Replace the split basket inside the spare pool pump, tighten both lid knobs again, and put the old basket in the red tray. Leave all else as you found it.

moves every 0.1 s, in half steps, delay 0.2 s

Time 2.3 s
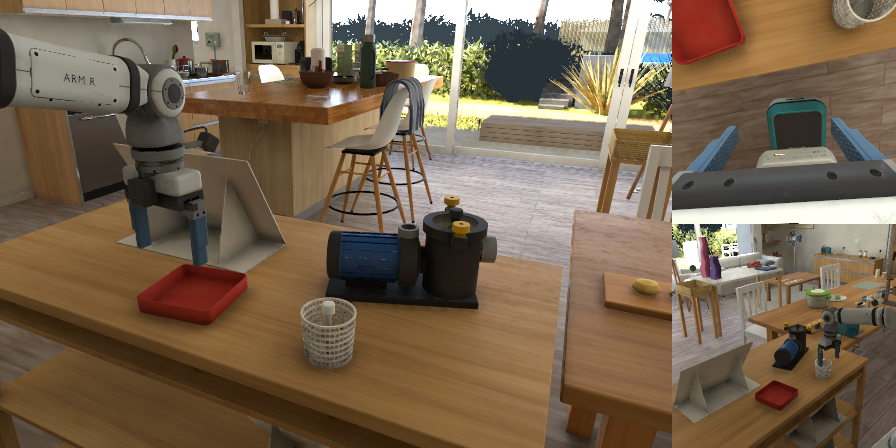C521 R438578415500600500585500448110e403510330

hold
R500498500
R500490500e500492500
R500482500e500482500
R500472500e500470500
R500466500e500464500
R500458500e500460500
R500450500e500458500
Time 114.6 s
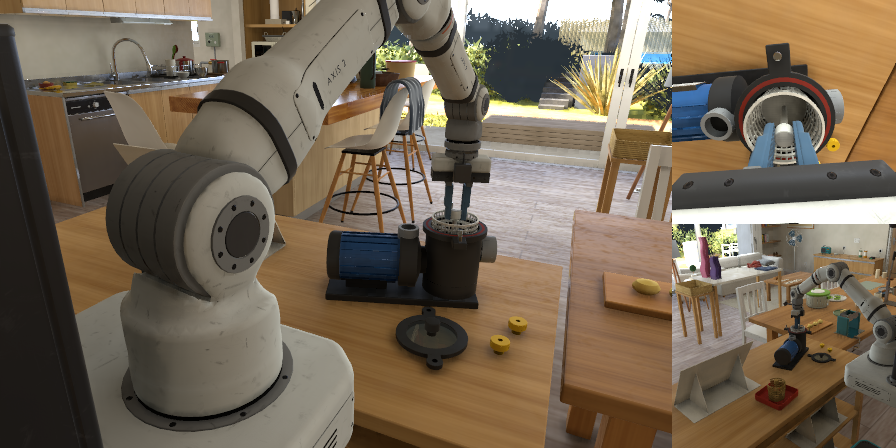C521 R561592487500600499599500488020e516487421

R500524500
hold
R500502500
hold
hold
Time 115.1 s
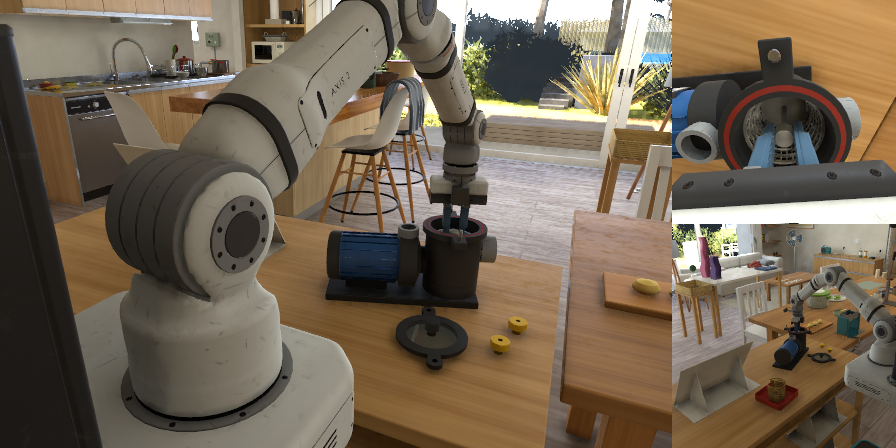C521 R561602487500600499599500488020e517492424

R500502500500500500530
hold
hold
hold
hold
hold
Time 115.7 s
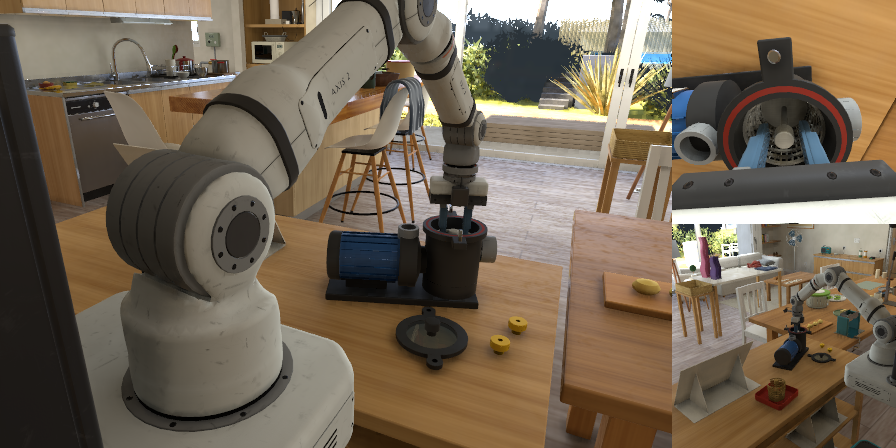C521 R561602487500600499599500488039e517492424

hold
hold
R500466498
R499432496
R494404489
R489398475
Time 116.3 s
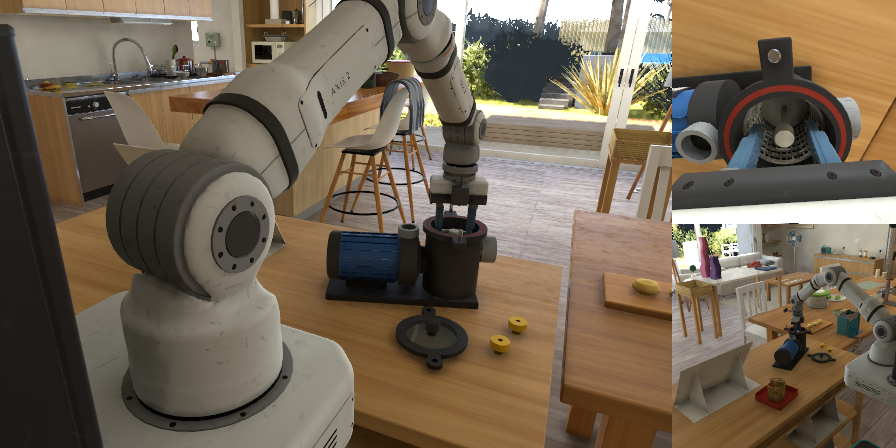C521 R561600487500600499599500488050e517491423

R478416447
R466446418
R457478398
R455504389
R457532389
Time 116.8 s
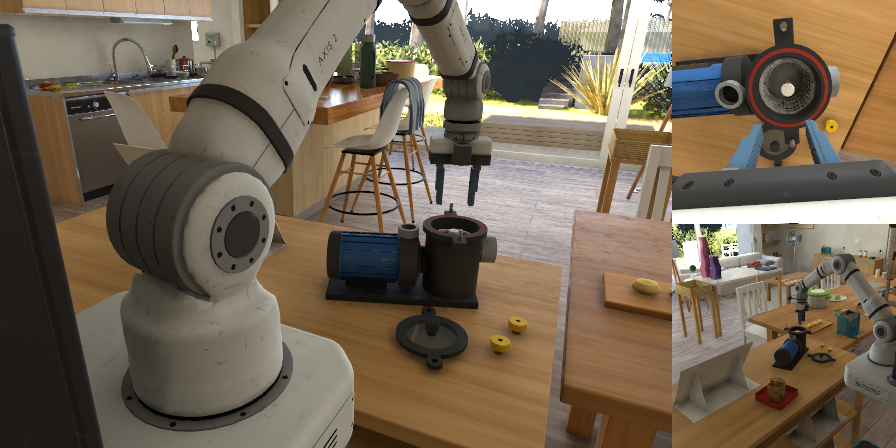C521 R557578476500600499599500488050e510472411

R461552398
R470576418
R479596434
R483610454
R486612469500500500500
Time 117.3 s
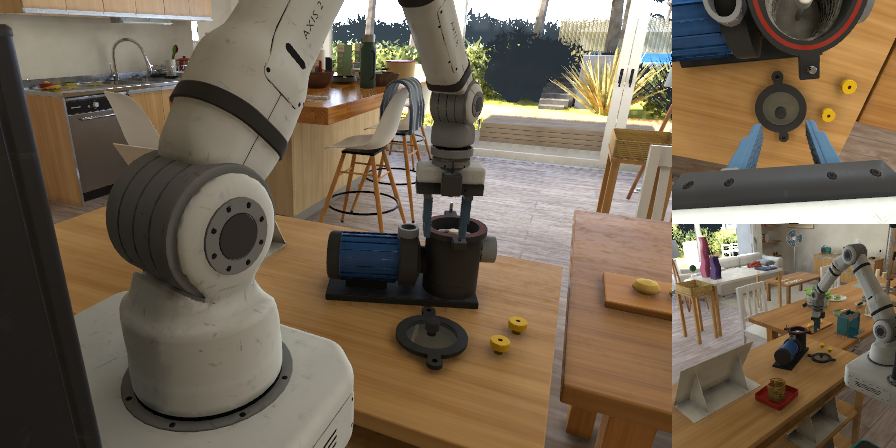C521 R547588450500600500599500488050e507462400

R490600480
R495582487
R499548494
hold
hold
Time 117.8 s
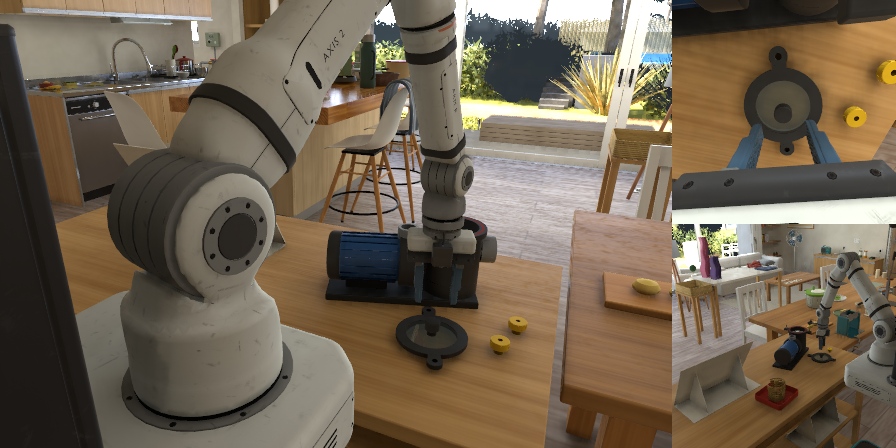C521 R544615441500600499599500488050e516474409

hold
R497530504
R497558505
R497560504
R500542502
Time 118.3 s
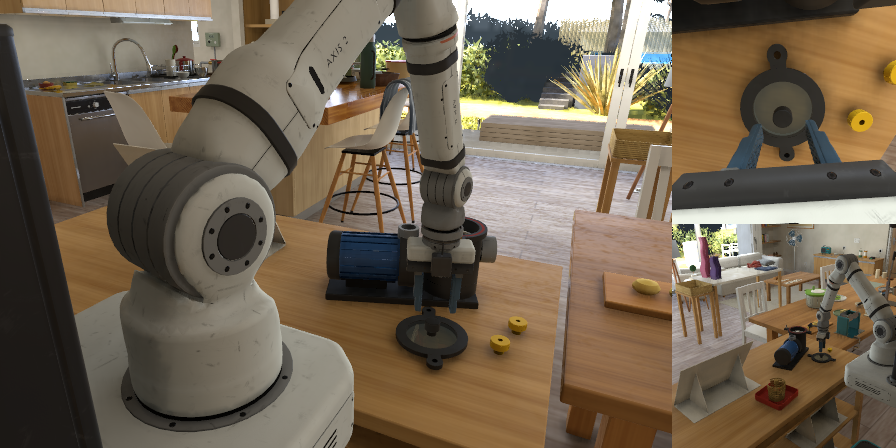C521 R544619441500600499599500488050e517477411

R500522500
R500508500
hold
hold
hold
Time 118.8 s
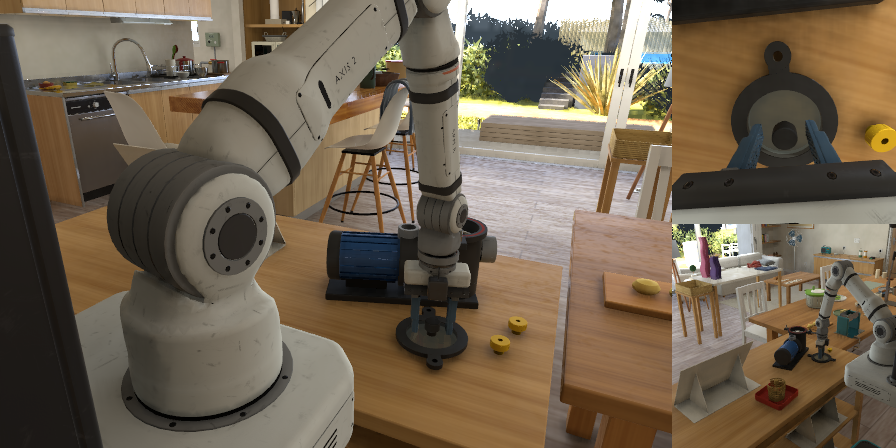C521 R544629442500600499599500488050e521484415

hold
R500498500500500500460
R500498500500500500460
R500500500500500500460
R500500500500500500460
R500500500500500500467
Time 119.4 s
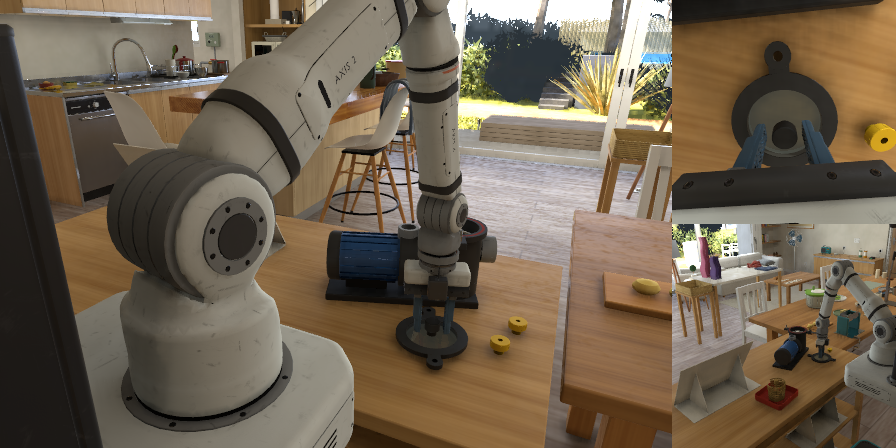C521 R544629442500600499599500488037e521484415

hold
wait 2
R500490500
R500472500
R498456498
R498450498
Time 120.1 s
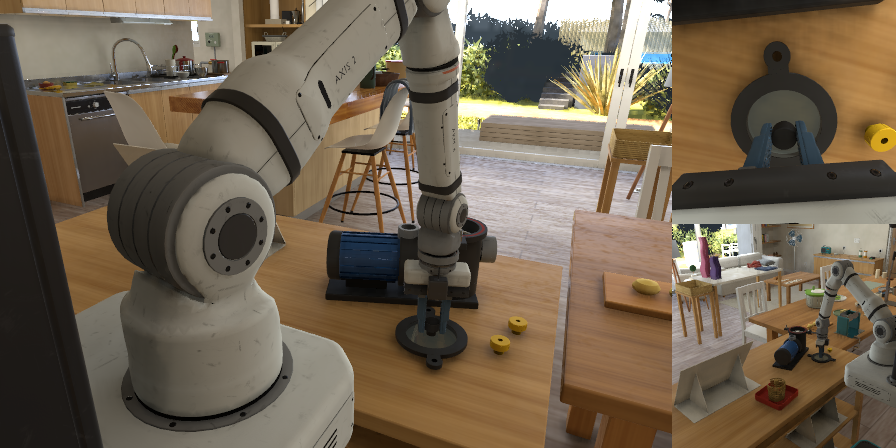C521 R544628442500600499599500488027e520484415

R500460498
R500480498
hold
hold
hold
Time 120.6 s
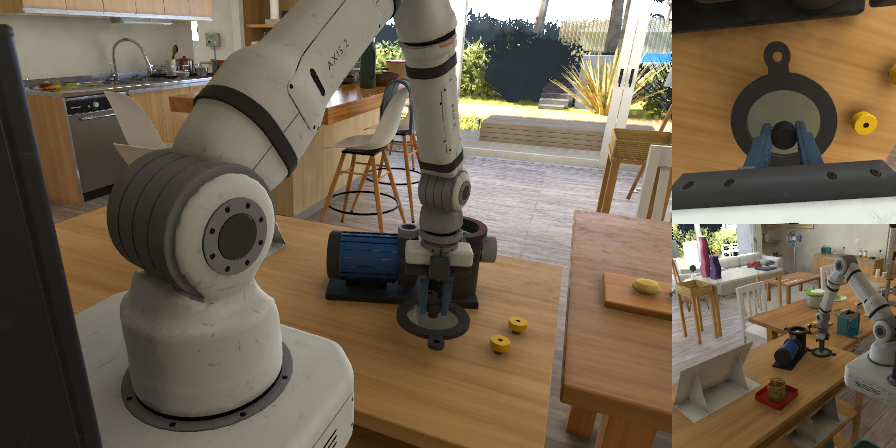C521 R543619442500600499599500488027e517477411

R502462502
R502422502
R503390505
R503380505
R504374509
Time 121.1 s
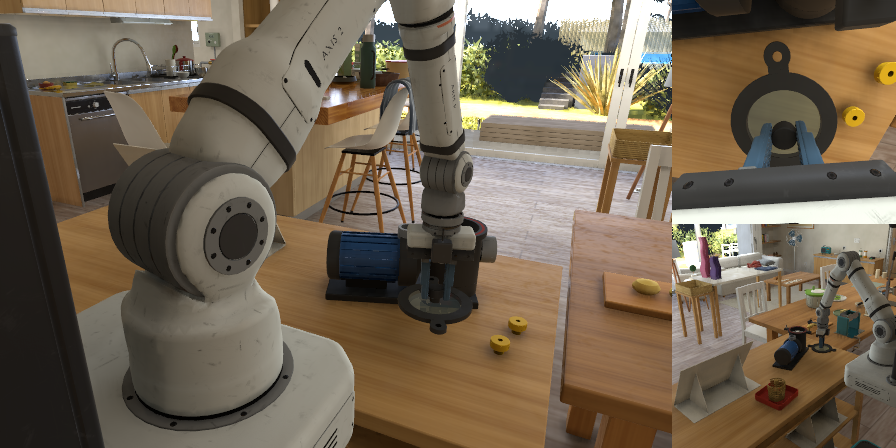C521 R544608442500600499599500488027e514471407

R502374509
R505376517
R511380527
R518390540
R524404554
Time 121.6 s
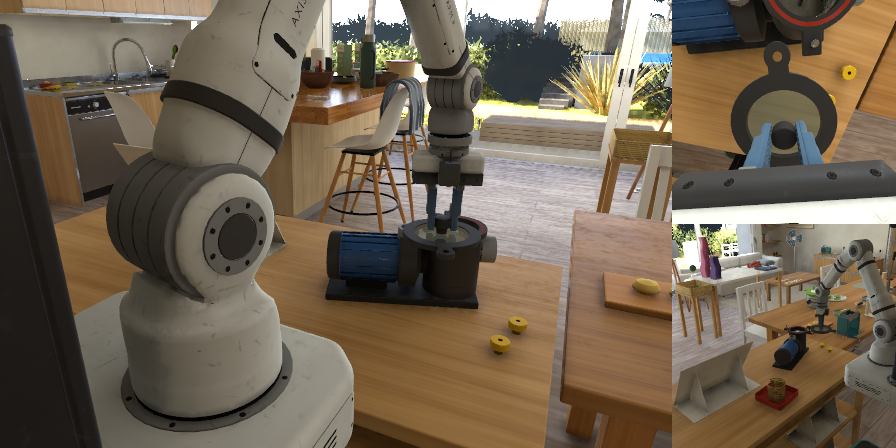C521 R545576445500600499599500488027e502456393

R530444571
R536488585
R541532592
R540558594
R538572593
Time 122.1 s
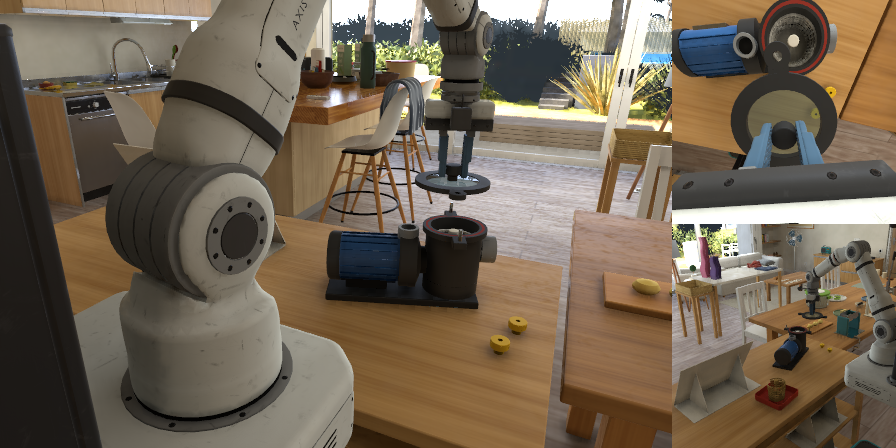C521 R552561463499600499599500488027e502457396

R535574591
R528570571
R519560549
R508534522
hold
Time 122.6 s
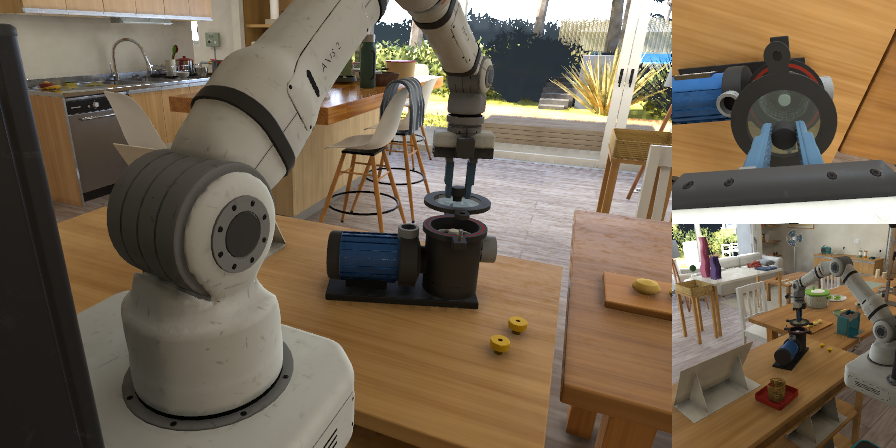C521 R561579485499600498599501488027e512478416

R500498500
hold
R500502500
R500510500
R500520500
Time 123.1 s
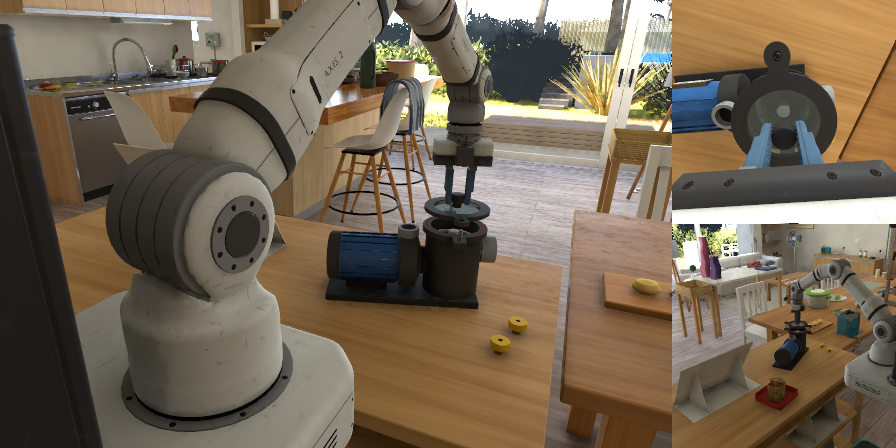C521 R562582487500600499599500488027e514482418

R500528502
R500530500
R500526500
R498522500
R498514500
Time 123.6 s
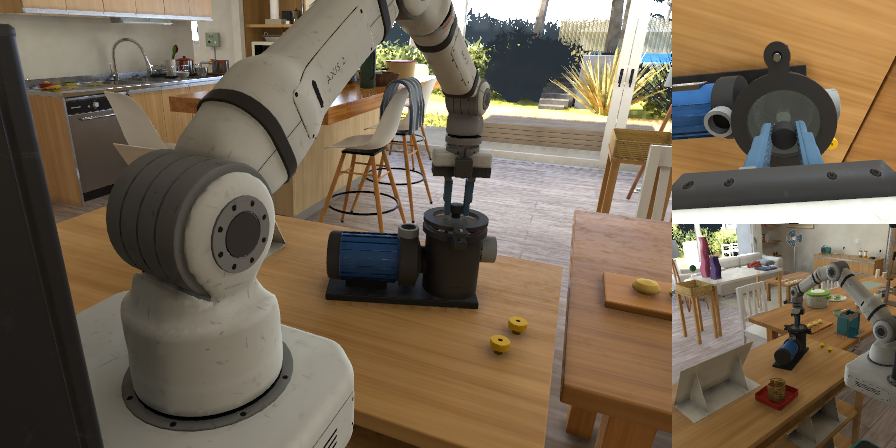C521 R562588487500600499599500488027e515485420

hold
hold
R500506500500500500524
hold
hold
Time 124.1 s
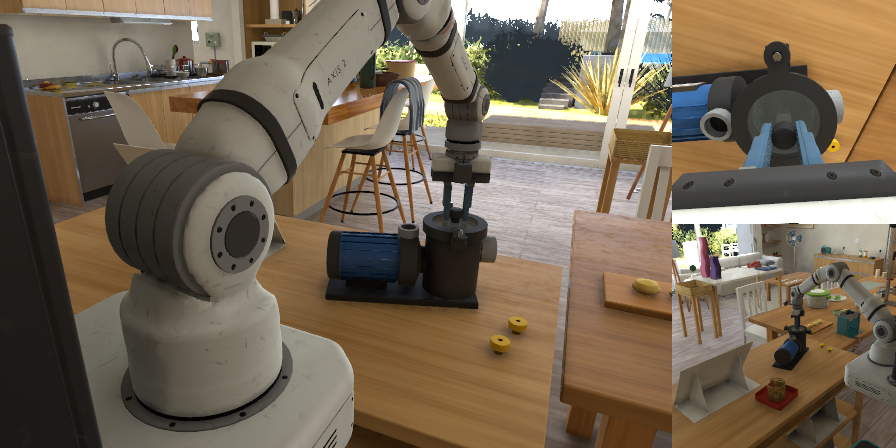C521 R561590487500600499599500488027e515486421

hold
hold
hold
hold
hold
R500468500
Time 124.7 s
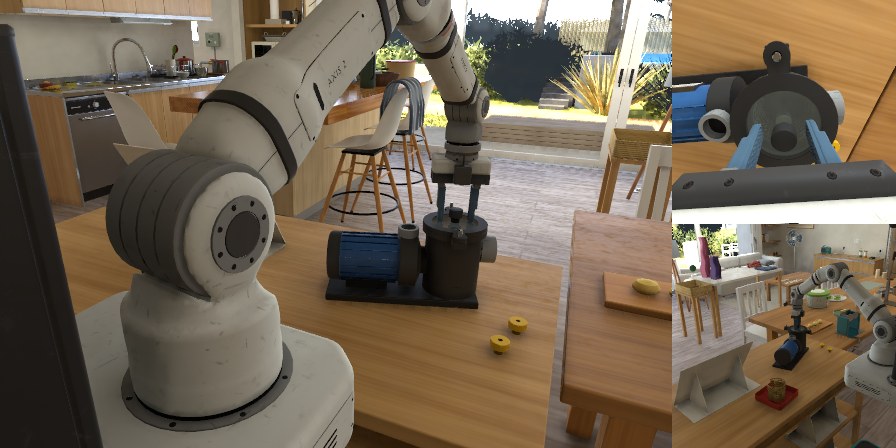C521 R562591487500600499599500488051e515486421

R505444495500502500500
R521444467500512500500
R538468434500524500500
R555486407500532500500
R564496395500536500500
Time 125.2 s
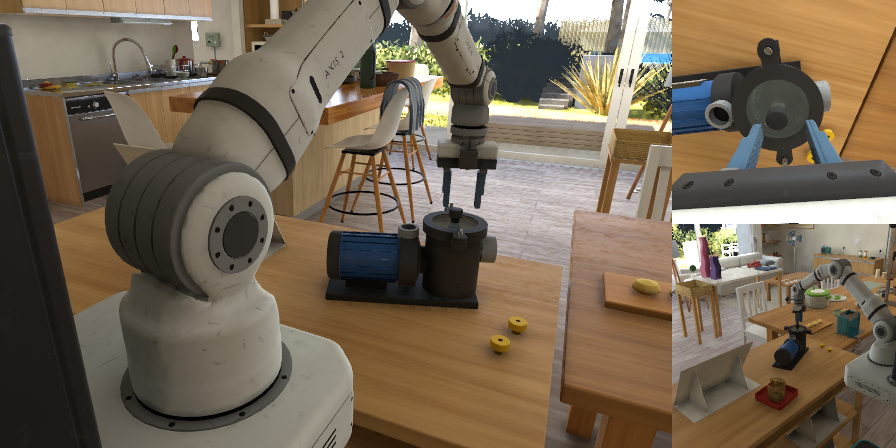C521 R564582483500600499598500483051e515482418

R565518391500538500500
R560542396500538500500
R548574416498538500500
R535600438498538500500
R524622460500538500500
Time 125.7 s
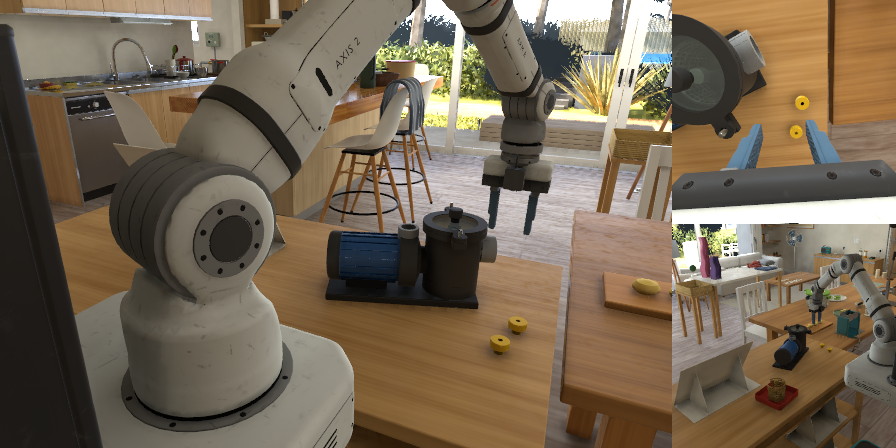C521 R581587456500600500587500451051e523476405

R517626475500536500500
R509614487500532500500
R503590496500526498500
R500550500500516498500
R500518500
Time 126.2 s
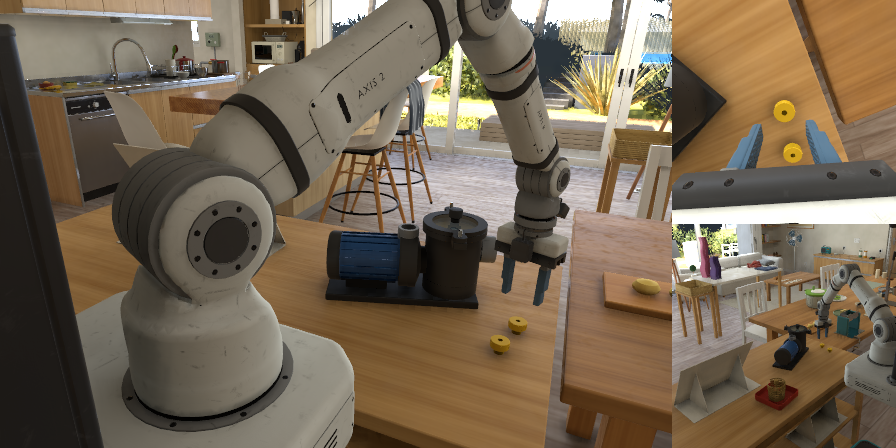C521 R586617448499600500567501426051e535491407

hold
hold
R500526500
R500552500
R500554500
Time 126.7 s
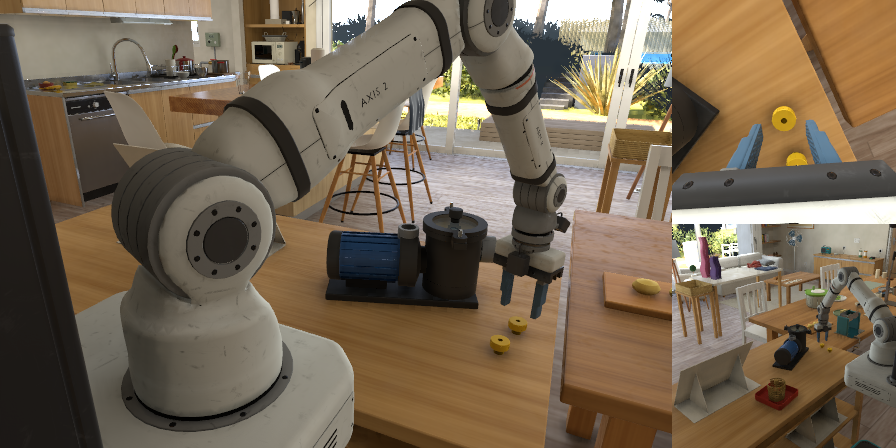C521 R586622448500600500564500423051e537495408

R502536502
R500516500
R500506500
R500500500
hold
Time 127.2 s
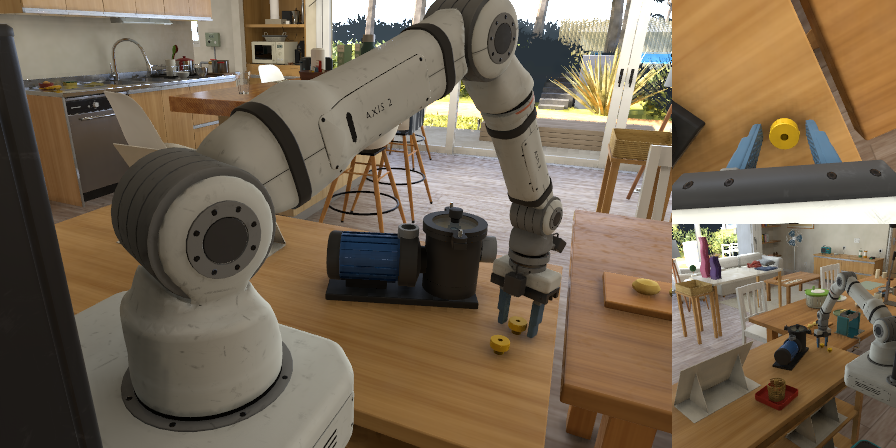C521 R586632448499600500564500423051e539502410

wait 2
R500500500500500500460
R500500500500500500460
R500500500500500500460
R500500500500500500460
R500498500500500500461
hold
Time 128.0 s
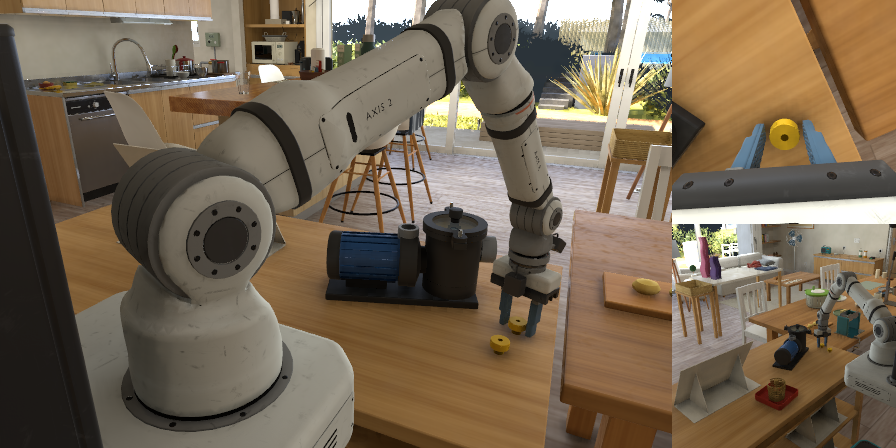C521 R586632448499600500564500423039e539502410

hold
hold
R500490500
R500472500
R500456500
R500452498
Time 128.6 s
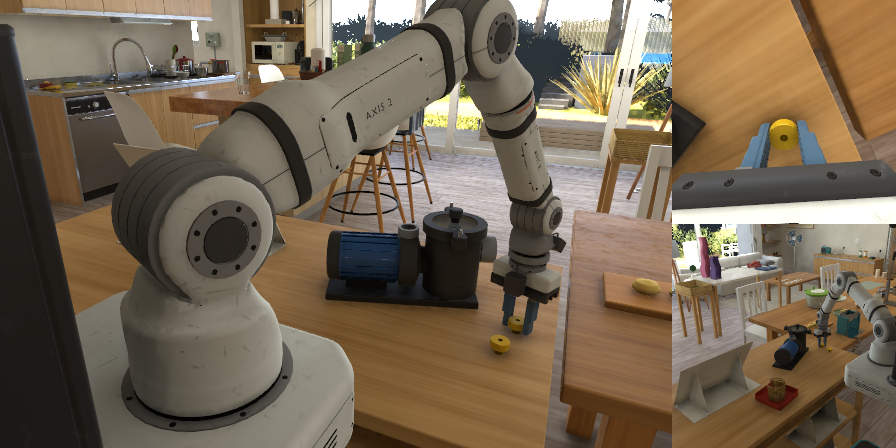C521 R586631448499600500564500423031e539502410

R500462498
R500480500
hold
hold
hold
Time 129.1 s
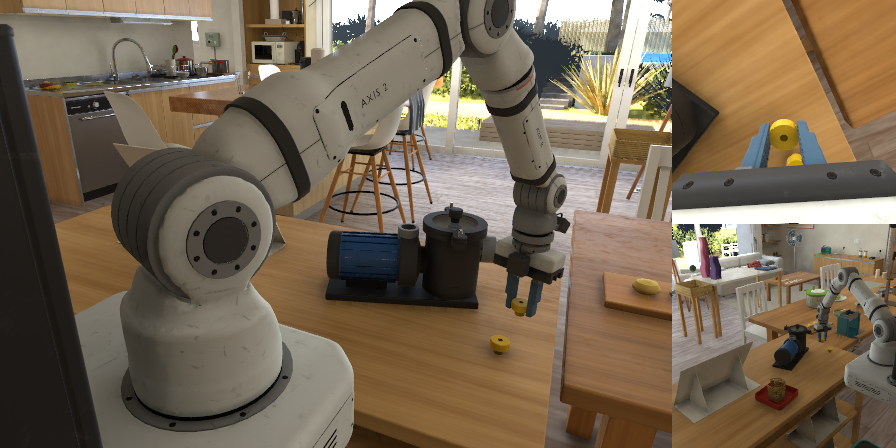C521 R586622448500600500564500423031e537495408

R500466500500466500500
R498430502500430500500
R494398507500404500500
R491388514500388500500
R488384528500380500500
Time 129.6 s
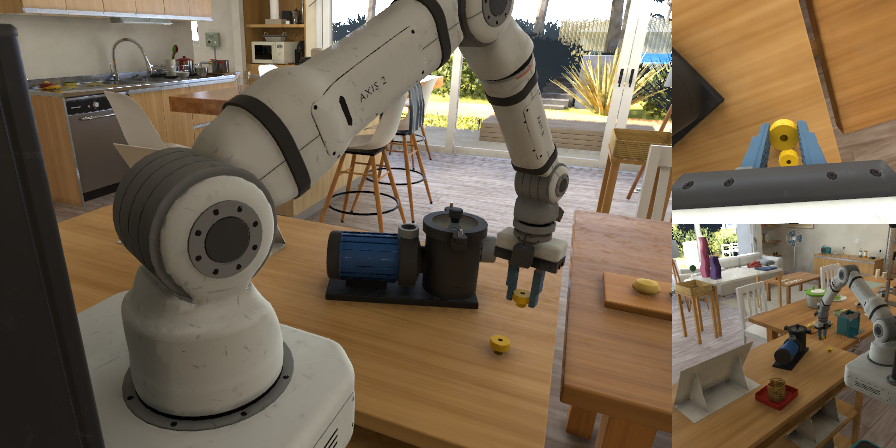C521 R586615449500600500581500441031e535491407

R484388540498380500500
R478398559498380500500
R473412574500380500500
R467436591500380502500
R465458603500380502500
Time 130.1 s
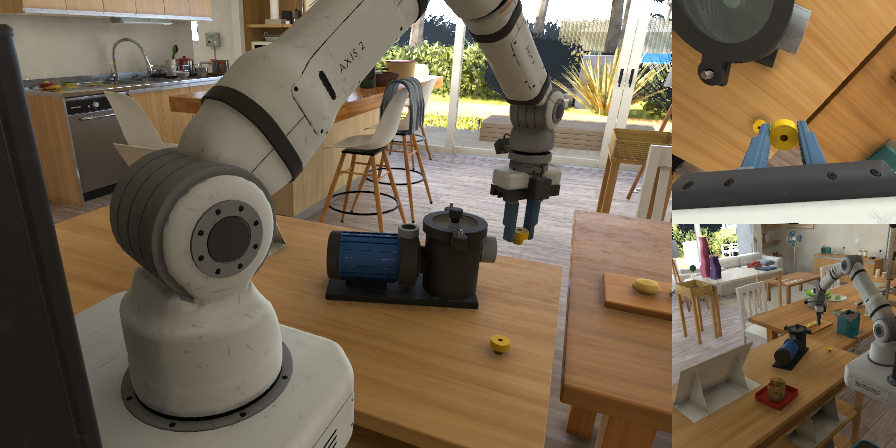C521 R582586457501600499591500541031e524477404

R461480611500380500500
R461494612502380500500
R459498612502380500500
R460500608502382500500
R462500596502396500500
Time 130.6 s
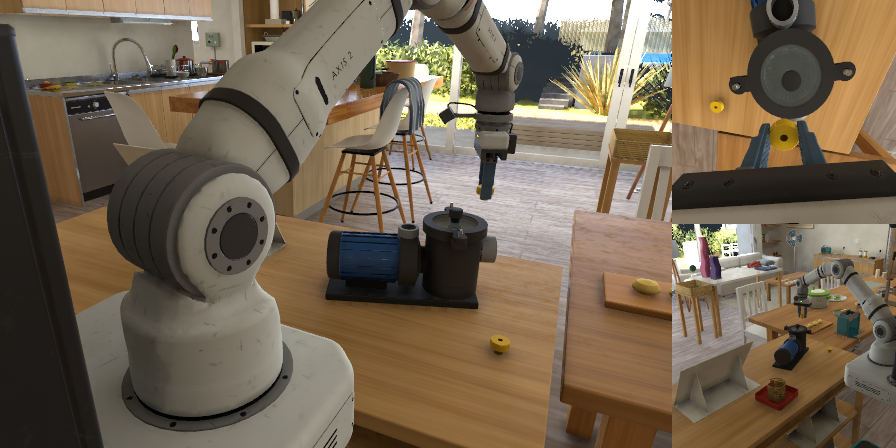C521 R572576484501600499505501600031e518483416

R470498580502416500500
R483498545502450500500
hold
R500498500500498500500
R500498498
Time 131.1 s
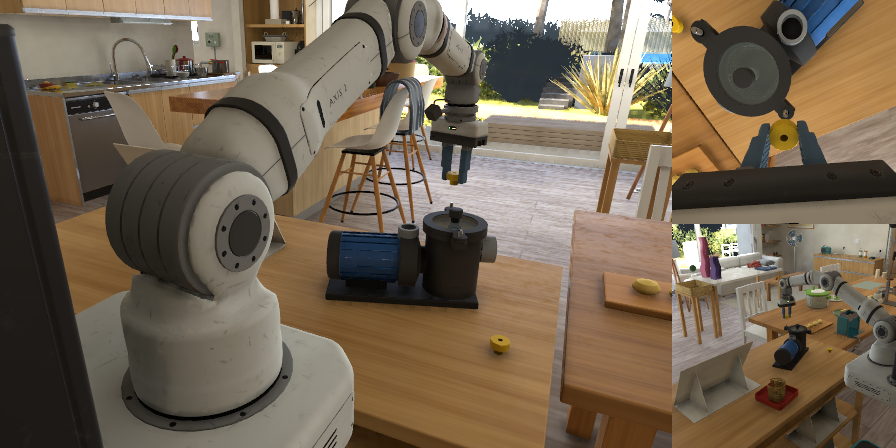C521 R563576507500600500430500571031e515499429

hold
R500504500
R502526502
R501548504
R501554504
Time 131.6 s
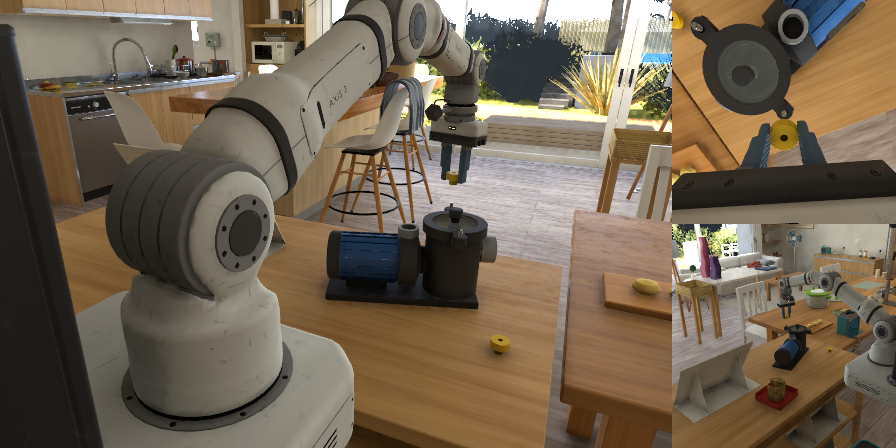C521 R563576507500600500429500570031e515499429

R502542500
R500532498
R500526498
R500522498
hold
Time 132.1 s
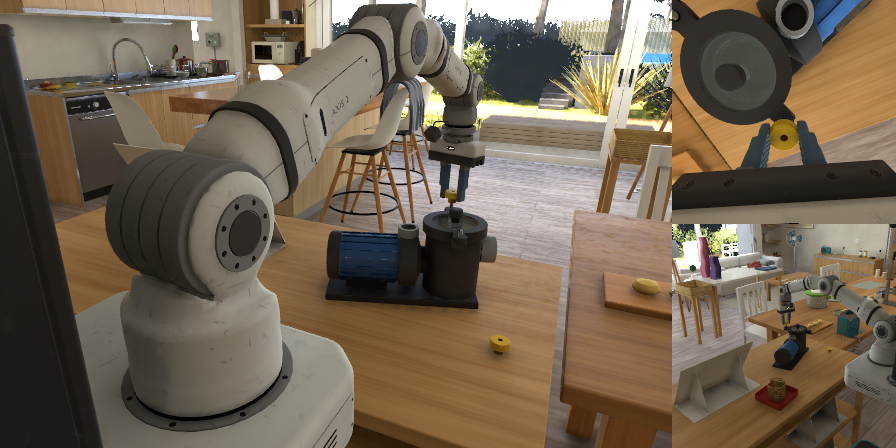C521 R564586508500600500429500571031e517504431

hold
R500502498
R502484498
R502480498500500500500
R500484498
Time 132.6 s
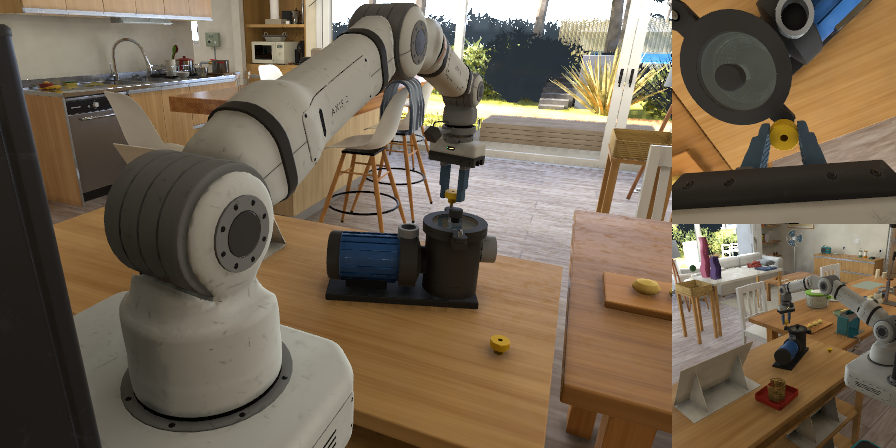C521 R564586507500600500429500571031e517504431

hold
hold
R498510500
R495520497
R495528497
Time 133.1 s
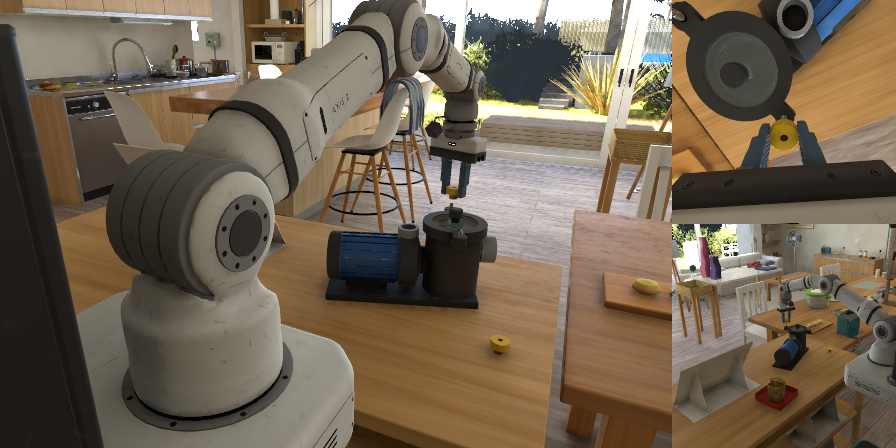C521 R564584507500600501429500571031e516503430

R498524500
R500514498
hold
hold
R498508500500546500500
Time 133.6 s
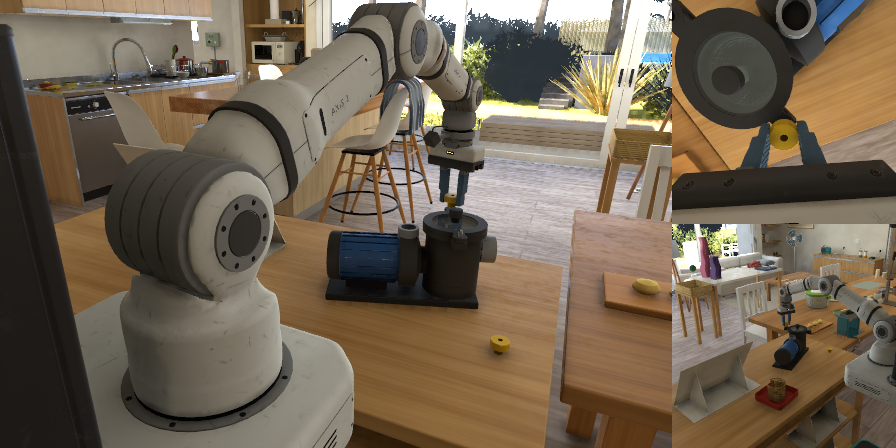C521 R564588507501600501429500571031e517504431

R498508500500592500500
R498508500500612502500
R498506500500614502500
R498508500500616500500
R498508498500616500500
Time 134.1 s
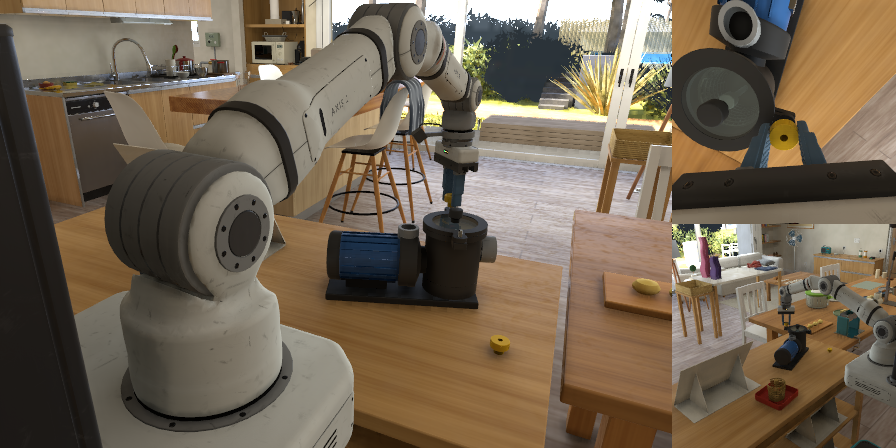C521 R564588507501600500483500599031e516504431

R498508498500616502500
R498508498500616502500
R498508498500616500500
R498508498500616500500
R498508498500616500500
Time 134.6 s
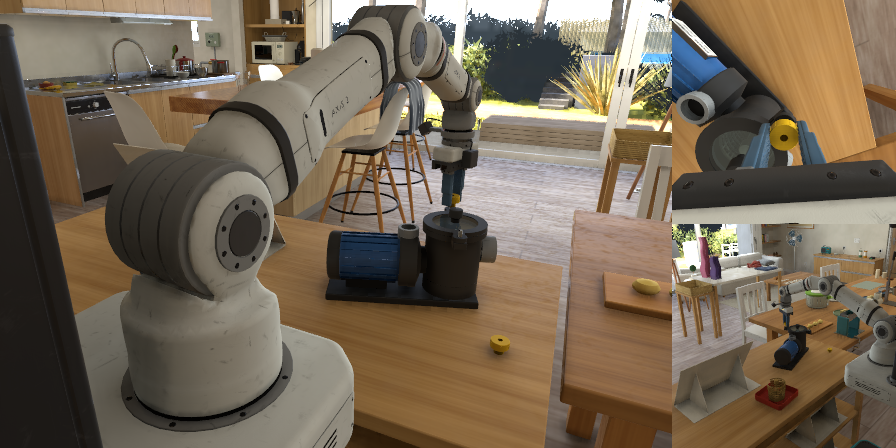C521 R564589507501600499577500564031e516504431

R498506498500616500500
R498506498500616500500
R496506497500616500500
R496506497500616500500
R496506497500616500500
